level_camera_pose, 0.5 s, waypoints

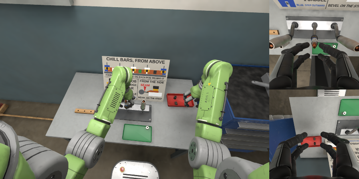R 319 604 333, 0 100 0, -100 0 8, 35, tips 18 -26 146, 18 26 146, -18 26 146, -18 -25 146. L -57 662 360, -1 100 0, 100 0 -9, 24, tips 18 20 146, 18 -20 146, -18 -20 147, -18 19 147. Base. Head 5 55. Camera 1645, 0 82 57, 100 0 0
R580651333500600500400500508035t500500500i500500500m500500500r500500500 L486665340499600500600500491024t500500500i500500500m500500500r500500500 B500500500 E500500

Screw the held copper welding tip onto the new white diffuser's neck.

R580651333500600500400500508036 L489665340500600500587500549025t500501500
